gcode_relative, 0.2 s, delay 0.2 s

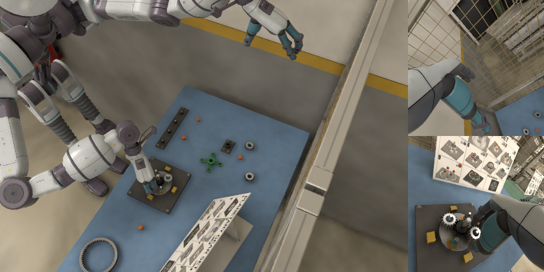R 676 -163 59, 0 1 -100, 80 -60 -1, 35, tips 22 26 153, 34 81 155, 9 81 154. L 952 189 669, 7 17 -98, -98 -15 -10, 119, tips 21 14 152, 30 -130 154, 6 -130 154. Camera 1253 -597 1458, -31 45 -84, 83 56 -1

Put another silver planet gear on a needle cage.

T1 G91 G1 X-0.2 Y0.8 Z-3.0 A0.0 B0.0 C0.0 S19.7
